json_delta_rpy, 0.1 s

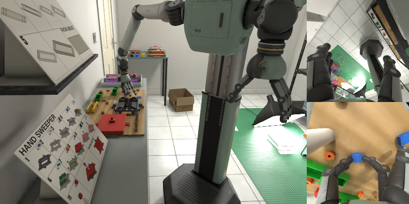R 134 -646 832, 0 7 -100, 11 99 7, 21, tips 0 -21 145, 23 95 136, 0 17 147, -23 96 135. L 455 358 1159, 0 0 -100, 0 -100 0, 126, tips 0 76 145, 23 -74 147, 0 -74 147, -23 -74 147. Base. Camera 1032 502 1400, -66 -63 -41, -69 72 0

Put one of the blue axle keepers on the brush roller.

{"right": {"position": {"x": 2.0, "y": 3.7, "z": 8.9}, "rotation": {"roll": 0.5, "pitch": -0.4, "yaw": -1.2}, "grip": 0.05, "index": {"index_x": 0.0, "index_y": -1.1, "index_z": 0.6}, "ring": {"ring_x": 0.0, "ring_y": -1.2, "ring_z": 1.1}}, "left": {"position": {"x": 0.2, "y": -0.4, "z": 0.1}}}
